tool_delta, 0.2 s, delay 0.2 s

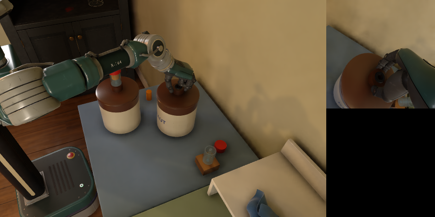R 61 543 621, 0 100 3, 94 -1 34, 34, tips 15 22 124, 24 71 125, 6 70 125, -10 43 56, -22 42 51. Camera 1491, 1 72 69, 100 -1 0

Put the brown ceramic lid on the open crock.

R500499504500500500502t500499500i500501500m500501500r500500500l500500500
